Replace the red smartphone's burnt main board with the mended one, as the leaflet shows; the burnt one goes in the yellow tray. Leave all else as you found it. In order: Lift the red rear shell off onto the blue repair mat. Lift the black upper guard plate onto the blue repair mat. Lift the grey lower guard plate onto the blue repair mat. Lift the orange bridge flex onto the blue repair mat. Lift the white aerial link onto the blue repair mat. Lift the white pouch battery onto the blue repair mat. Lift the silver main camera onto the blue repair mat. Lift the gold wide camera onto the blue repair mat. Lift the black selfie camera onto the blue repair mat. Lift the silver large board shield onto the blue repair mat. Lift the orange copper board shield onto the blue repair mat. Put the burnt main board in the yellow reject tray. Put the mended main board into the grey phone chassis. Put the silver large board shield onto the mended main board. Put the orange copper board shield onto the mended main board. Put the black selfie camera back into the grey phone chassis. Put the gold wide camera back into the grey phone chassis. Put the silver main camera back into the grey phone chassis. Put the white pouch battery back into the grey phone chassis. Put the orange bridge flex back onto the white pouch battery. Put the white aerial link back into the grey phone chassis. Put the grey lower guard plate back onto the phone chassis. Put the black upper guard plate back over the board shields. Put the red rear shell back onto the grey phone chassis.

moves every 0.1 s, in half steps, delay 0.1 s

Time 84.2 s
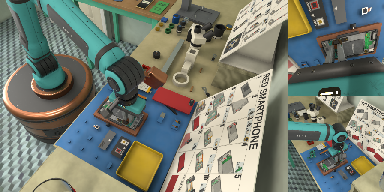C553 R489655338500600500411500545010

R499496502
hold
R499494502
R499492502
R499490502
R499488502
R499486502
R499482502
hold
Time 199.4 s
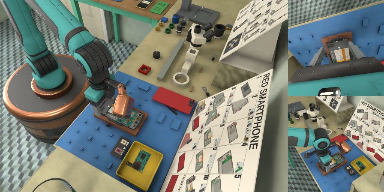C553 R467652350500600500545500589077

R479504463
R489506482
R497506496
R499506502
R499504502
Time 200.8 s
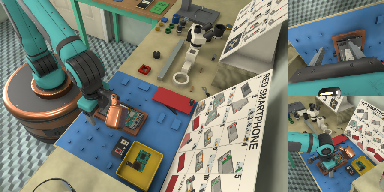C553 R463653342500600500545499589077

R533484457
R548492435
R560496421
R565500413
R565506413
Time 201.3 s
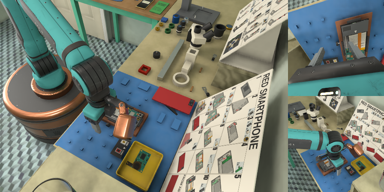C553 R471651332500600500545500589077

R557512422
R547516437
R531518458
R518516476
R508510491
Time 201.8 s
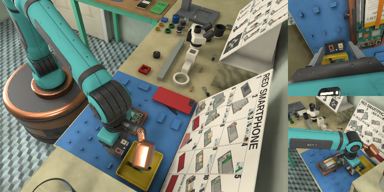C553 R483654315500600500545500589077

hold
hold
hold
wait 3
R501498503500502500500
hold
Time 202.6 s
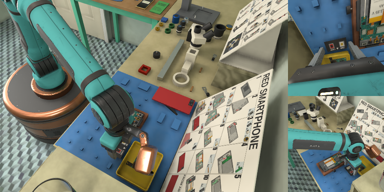C553 R484656314500600500545500589077

hold
hold
R499496502
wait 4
R499506502
R499512502
R499516502
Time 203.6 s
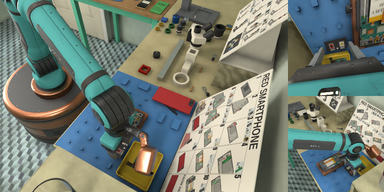C553 R484656313500600500546500589077

R498512503
hold
hold
R499498502
R499498502500498500494
hold
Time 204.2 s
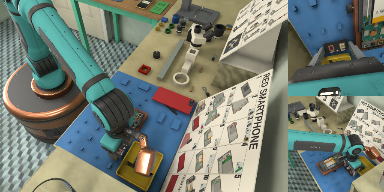C553 R484659314500600500546500589077

R501496503500500500494
hold
R501498503500500500494
R499498502
hold
hold
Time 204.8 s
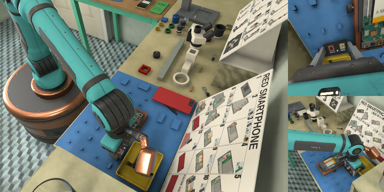C553 R484659314500600500546500589071

R499496502
R499494502
R499492502
R501488503
R501478507
R503468515
R505456535
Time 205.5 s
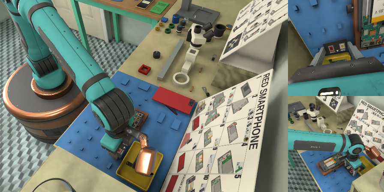C553 R484657314500600500546500589071

R513452558
R521458585
R525470603
R525488603
R520500591
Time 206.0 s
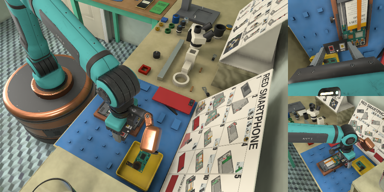C553 R487649327500600500546500589071

R515512563500500500500
R508516539
R503512520
hold
hold
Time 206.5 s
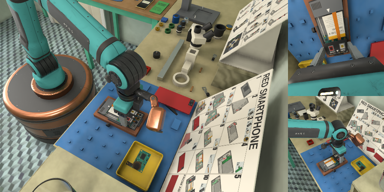C553 R491651340500600500546500589071

hold
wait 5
R499502502
R499506502
R499508502
R499506502
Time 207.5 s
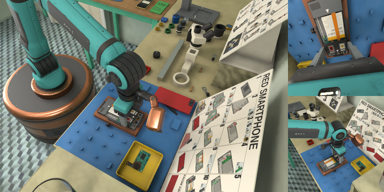C553 R491652341500600500546500589071

R499504502
R499504502
hold
hold
hold
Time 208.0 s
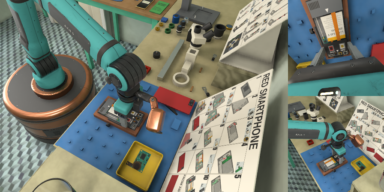C553 R491654341500600500546500589071

R499498502500500500514
R499498502500500500506
hold
hold
R499496502
R499490502
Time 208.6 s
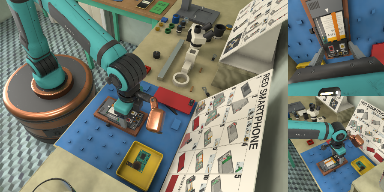C553 R491654341500600500546500589077

R498484499
R492484486
R483488470
R477494455
R475498451
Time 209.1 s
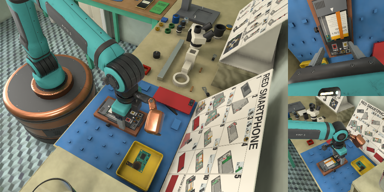C553 R489652337500600500545500589077

R481504464
R491506483
R498508499
R499506502
hold
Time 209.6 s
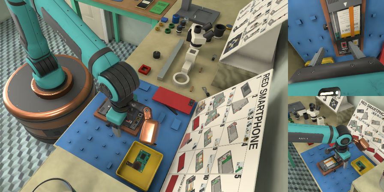C553 R486653331500600500545500589077

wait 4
R499500502
hold
hold
R503490506
R509480512
R532474529
R554474546498500499507
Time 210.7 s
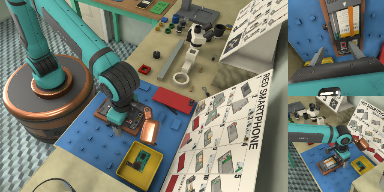C553 R487652332500600500546500589077

R580482566
R595488576
R602494585
R603498586
R603502586
